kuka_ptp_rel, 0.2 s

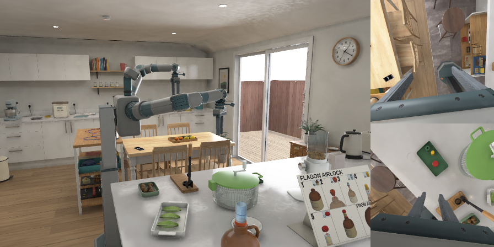R joints 118 65 -111 92 -78 94 -106, 583 -502 326, 0 0 -100, -76 -65 0, 43. L joints -26 142 40 91 135 -91 32, 552 331 538, 0 0 -100, 0 -100 0, 128. Torso joints 853. Base. Camera -223 -1998 680, 35 92 -17, 94 -35 -1

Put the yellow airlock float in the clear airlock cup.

SET_base({forward 43.9, left 0.0, turn_left -0.09})
